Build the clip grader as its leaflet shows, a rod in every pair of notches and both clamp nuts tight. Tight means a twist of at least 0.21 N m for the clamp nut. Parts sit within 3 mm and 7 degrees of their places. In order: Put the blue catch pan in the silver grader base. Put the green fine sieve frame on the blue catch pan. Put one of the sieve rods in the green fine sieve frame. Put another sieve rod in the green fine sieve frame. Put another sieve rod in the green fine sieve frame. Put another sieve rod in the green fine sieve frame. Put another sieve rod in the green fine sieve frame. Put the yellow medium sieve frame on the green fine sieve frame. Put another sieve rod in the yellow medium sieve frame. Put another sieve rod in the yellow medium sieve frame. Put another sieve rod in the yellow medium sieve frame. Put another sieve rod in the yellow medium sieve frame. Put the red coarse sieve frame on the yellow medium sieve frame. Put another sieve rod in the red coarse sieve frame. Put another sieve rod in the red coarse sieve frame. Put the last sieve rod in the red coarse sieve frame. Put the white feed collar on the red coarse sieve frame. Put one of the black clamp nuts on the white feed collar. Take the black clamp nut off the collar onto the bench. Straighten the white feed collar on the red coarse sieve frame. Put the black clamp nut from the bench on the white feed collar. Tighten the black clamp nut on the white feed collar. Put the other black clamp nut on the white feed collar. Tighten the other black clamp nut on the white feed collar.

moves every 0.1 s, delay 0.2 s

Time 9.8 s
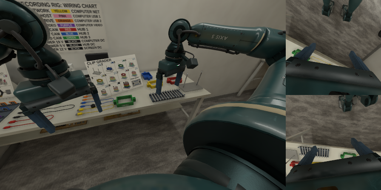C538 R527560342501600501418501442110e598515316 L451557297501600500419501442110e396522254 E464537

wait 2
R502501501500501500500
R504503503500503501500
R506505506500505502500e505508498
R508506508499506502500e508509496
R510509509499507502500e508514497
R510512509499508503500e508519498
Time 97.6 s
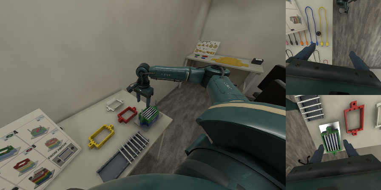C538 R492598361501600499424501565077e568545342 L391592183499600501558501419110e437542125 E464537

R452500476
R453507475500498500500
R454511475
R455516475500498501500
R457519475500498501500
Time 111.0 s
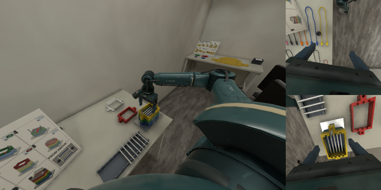C538 R506604362501600499417501556081e578546337 L391592183499600501558501419110e436542125 E464537

R479492460500474500460
R478505458500474499460
R478514458499475499460
R478518459499475500500e476506508
R478523460499475500500e473508508
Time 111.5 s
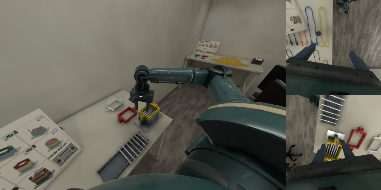C538 R495600343502600501401502515040e570546341 L391592183499600501558501419110e436542125 E464537

R478525463500475501500e471510507
R478528463500475501500
R478529464500475500500
R479531465500475500500
R481533467500475500500
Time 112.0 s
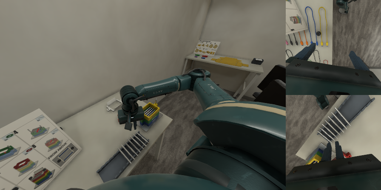C538 R481615319502600501407502463014e553553344 L391592183499600501558501419110e437542125 E464537

R484535471499476500500
R487533478499479501500
R492527487500485501500
R497518495500492500500
R500510499500497500500
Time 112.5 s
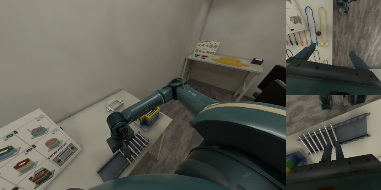C538 R473632305501600501429502429014e538563343 L391592183499600501558501419110e437542125 E464537

hold
hold
hold
hold
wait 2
R500506499500499500500
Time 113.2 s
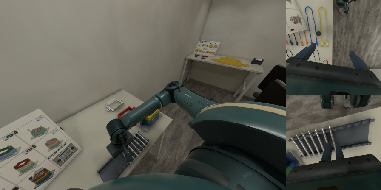C538 R473635304501600501431502427014e538564342 L391592183499600501558501419110e437542125 E464537

R499513498
R500515499
R500512500
R500506500
R500502500
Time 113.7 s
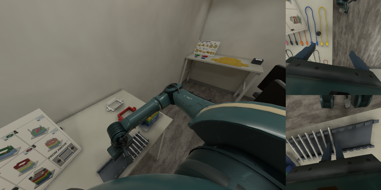C538 R473640304501600501432502427014e537567341 L391592183499600501558501419110e437542125 E464537

hold
hold
R500500500500500500487
hold
hold
hold
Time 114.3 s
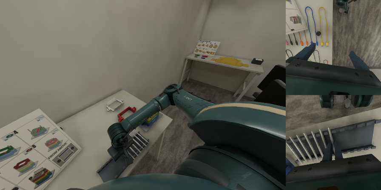C538 R473641304501600501432502427007e537567341 L391592183499600501558501419110e437542125 E464537

R500498500
R500489501500502501500
R500477504499505502500
R500465513497513503500
R501459524496520505500
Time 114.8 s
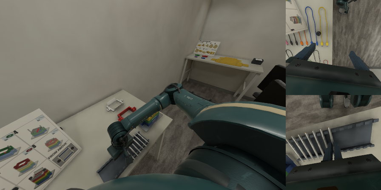C538 R473636305499600501429500429007e539565342 L391592183499600501558501419110e437542125 E464537

R503459533497523506500
R504462537497524506500
R505466541497525507500
R507469545498525508500
R509474547499524507500
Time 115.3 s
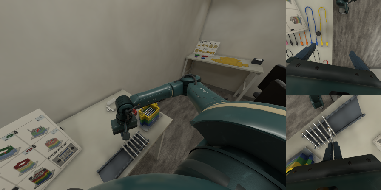C538 R475614323487599497407487466007e557554344 L391592183500600501558501419110e437542125 E464537

R509478548500524507500
R512482548501524507500
R517485549502524507500
R521490550502525507500
R523496548502525507500
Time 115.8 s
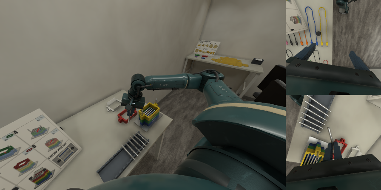C538 R482602350474596506404474510007e573549339 L391592183500600501558501419110e437542125 E464537

R529503546503524507500e528495486
R535510540504524507500e528494484
R538520529505524506500e528498482
R535527517505521505500
R522525507504515503500
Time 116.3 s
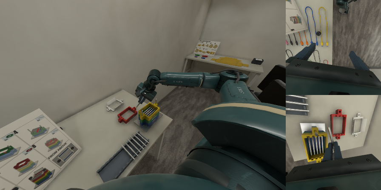C538 R500606373469592525423460550007e588547331 L391592183499600501558501419110e437542125 E464537

R510520501502509502500
R502511498
R500503499500501500500
hold
R500500500
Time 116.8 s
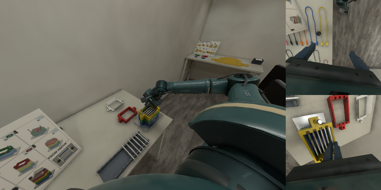C538 R506614375471590534433456559007e592548328 L391592183499600501558501419110e437542125 E464537

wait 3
R500507500
R499512500500501500500
R499512500
R499507500
R499504499
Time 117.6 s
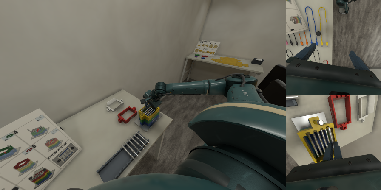C538 R506618375471590534433456560007e591549329 L391592183499600501558501419110e437542125 E464537

R499502498499500501500
R499503499497500502500
R500504500497500503500
R500503500498500502500
hold
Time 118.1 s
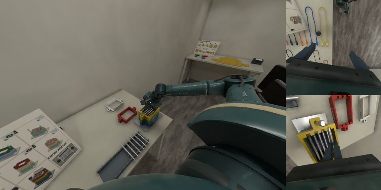C538 R506620374469590531434456561007e591550329 L391592183499600501558501419110e436542125 E464537

hold
R500500500500500500514
R500500500500500500507
hold
hold
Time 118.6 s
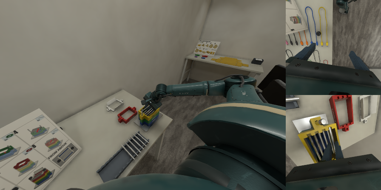C538 R506620374468590530435456562018e591550329 L391592183499600501558501419110e436542125 E464537

R500499500
R503492497500501500500
R507484492499504499500
R509479478497514497500
R509480463494523495500
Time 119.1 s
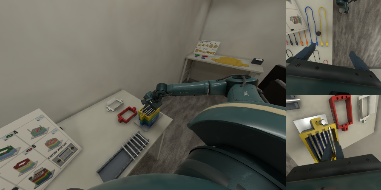C538 R507617373469590531436457564014e593549327 L391592183499600501558501419110e437542125 E464537

R503486454493527495500
R496493450493529496500
R488501451492529497500
R482507452491529497500
R478511452491529498500e453516524
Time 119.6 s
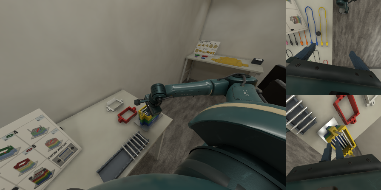C538 R508611349491595529472470591014e587550331 L391592183499600501558501419110e436542125 E464537

R475514454491529499500e451519520
R473517459491529500500
R471520462491529501500
R470522464491529502500
R470523465492528503500
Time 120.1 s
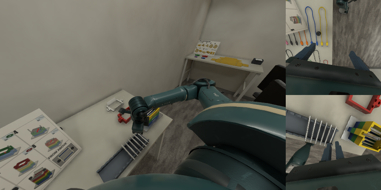C538 R494619325504599513525486596014e562562341 L391592183499600501558501419110e437542125 E464537

R471526469493527504500
R474526475494524504500
R483523484496517504500
R492517493498510503500
R498509498
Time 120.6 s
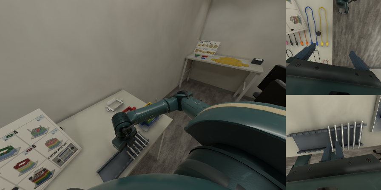C538 R481633309501600500565500576014e548576338 L391592183499600501558501419110e437542125 E464537

hold
hold
hold
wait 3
R501507501
R502513501499501500500
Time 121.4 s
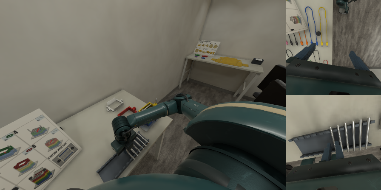C538 R480635309499600499568501574014e548577337 L391592183499600501558501419110e437542125 E464537

R503514500
R502511499
R501506500
hold
hold
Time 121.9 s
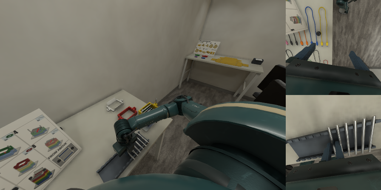C538 R481641309499600498568502573014e549579336 L391592183499600501558501419110e437542125 E464537

R500500500500500500486
hold
hold
hold
R500498500
R499489500500502500500
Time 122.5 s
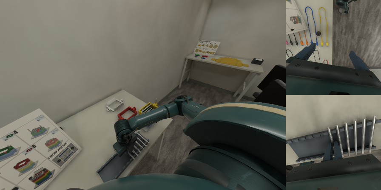C538 R481641309499600498568502573007e549579336 L391592183499600501558501419110e437542125 E464537

R499478502499506501500
R500466510497514503500e510484507
R500458519495523505500
R501457528494528506500
R502461534495529506500
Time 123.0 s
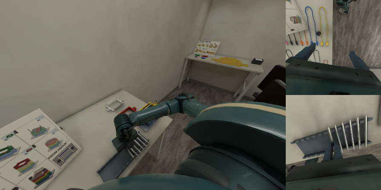C538 R481627313494600495582508557007e553573338 L391592183499600501558501419110e437542125 E464537

R502467538496528507500
R504471543497528508500
R506475546498528508500
R507477548498528509500
R509481549499528509500
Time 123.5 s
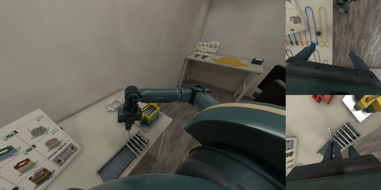C538 R482610331479598495597522511007e568564338 L391592183500600501558501419110e437542125 E464537

R513485550501528508500
R518491550502529508500
R523497548503528508500
R531506542504528508500
R537515532504527507500
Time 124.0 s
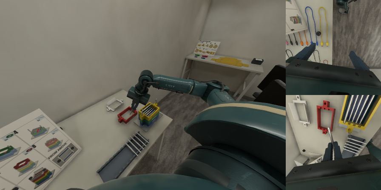C538 R490602360463592513582539457007e581559333 L391592183499600501558501419110e437542125 E464537

R538521517503518505500
R535524504502508502500
R524522498501503500500
R512517497500501500500
R504510497
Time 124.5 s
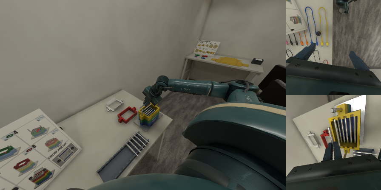C538 R508613368462588528563547438007e595553324 L391592183499600501558501419110e436542125 E464537

hold
R500500500
hold
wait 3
R499505501
R499510502
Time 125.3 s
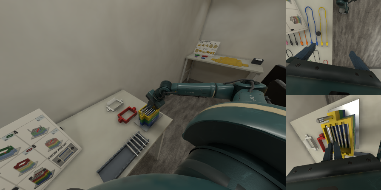C538 R509616367462588528563547438007e596552323 L391592183499600501558501419110e437542125 E464537

R500511502
R501508501
R502504500
R502502501501500499500
R501501501502500498500
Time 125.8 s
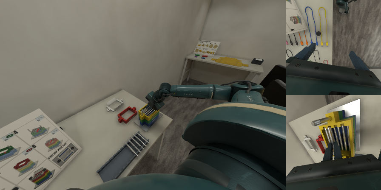C538 R509620368462588528563547438007e595554324 L391592183499600501558501419110e437542125 E464537

R499503500503500497500
R499504499
R500505500
R500503500
hold
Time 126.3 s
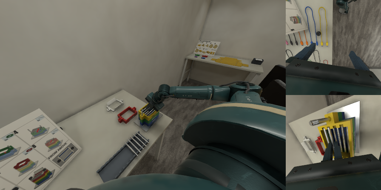C538 R509621368465589531565546439007e595555324 L391592183499600501558501419110e437542125 E464537

R500501500
hold
R500501500500500500514
R500501500500500500507
hold
hold
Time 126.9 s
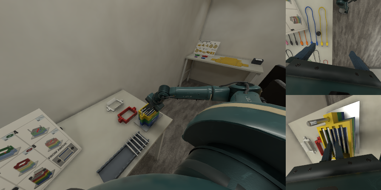C538 R509622368465588531564547439020e595555324 L391592183499600501558501419110e437542125 E464537

R501499499
R503490496500498499500
R506481490499494498500
R505478474497484496500
R502481457496473493500
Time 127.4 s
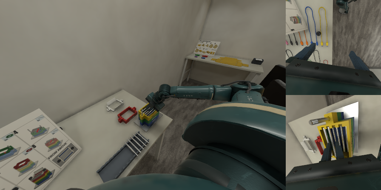C538 R511618366465589529568545442014e597552323 L391592183499600501558501419110e437542125 E464537

R494488449496467492500
R485497448496467491500
R478505449497467490500e478519517
R475510452498466490500
R473514456500466490500
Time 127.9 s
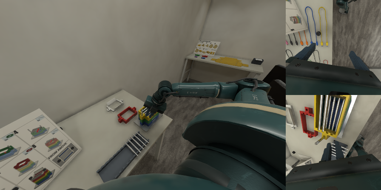C538 R505614338472596502596528493014e594553325 L391592183499600501558501419110e437542125 E464537

R471518459501467490500
R469523462502467490500
R469526465504468491500
R473529470505469492500
R478530475505472493500e455520504
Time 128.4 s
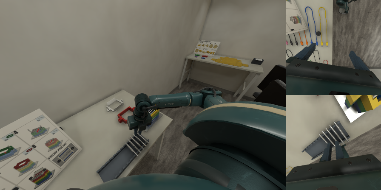C538 R491624320491599494587511547014e568571335 L391592183499600501558501419110e437542125 E464537

R487526485504480495500
R494519494502489498500
R499510498501495500500
R500503499
R500500500500500500500
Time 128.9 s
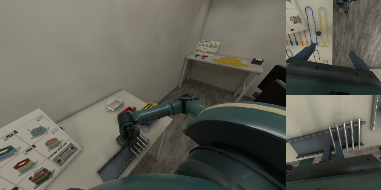C538 R484635313500600499568501573014e554578336 L391592183499600501558501419110e437542125 E464537

hold
hold
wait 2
R500506500
R500512500
R501513500
